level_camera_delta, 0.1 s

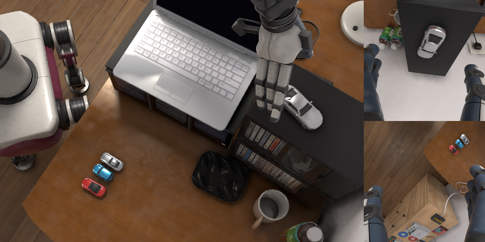R -451 687 202, 0 100 0, 96 0 27, 126, tips 0 -75 145, 23 74 147, 0 74 147, -23 74 147. L 211 751 351, 32 90 -29, 57 7 82, 126, tips 0 74 146, 23 -74 147, 0 -74 147, -23 -100 132. Camera 1210, 0 94 33, 100 0 0

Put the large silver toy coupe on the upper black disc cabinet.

R500500500 L474487503500500500500t500502499i500500500m500500500r500496496
